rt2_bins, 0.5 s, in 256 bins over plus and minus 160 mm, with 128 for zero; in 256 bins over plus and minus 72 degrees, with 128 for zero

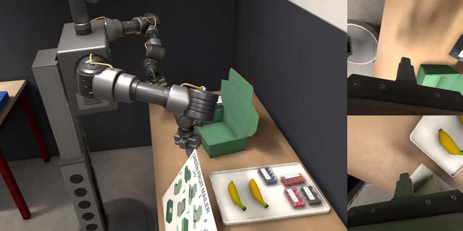R 408 -253 931, 9 -10 -99, 70 -70 13, 0. L 370 268 952, 20 0 -98, 98 0 20, 0. Base. Camera 166 -1257 1835, 15 82 -55, 98 -21 -5

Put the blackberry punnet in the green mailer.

0 128 128 128 128 128 128 255 128 128 128 128 128 128 255 170 128 129
